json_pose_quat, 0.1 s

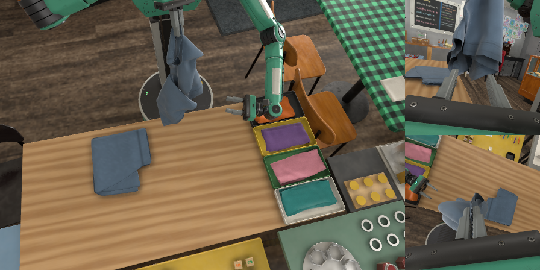R 515 -40 661, 47 -1 -88, 40 -89 22, 4. L 560 159 223, -32 -94 14, -95 32 0, 50. Base. Camera 1132 -151 1293, -39 13 -91, 26 97 3
{"right": {"position": [0.515, -0.040, 0.661], "rotation": [0.061, 0.943, 0.230, 0.233], "gripper": 0.004}, "left": {"position": [0.560, 0.159, 0.223], "rotation": [0.615, 0.381, -0.532, 0.441], "gripper": 0.050}, "base": [0.000, 0.000, 0.000]}

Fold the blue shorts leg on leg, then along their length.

{"right": {"position": [0.515, -0.040, 0.662], "rotation": [0.061, 0.943, 0.231, 0.233], "gripper": 0.001}}
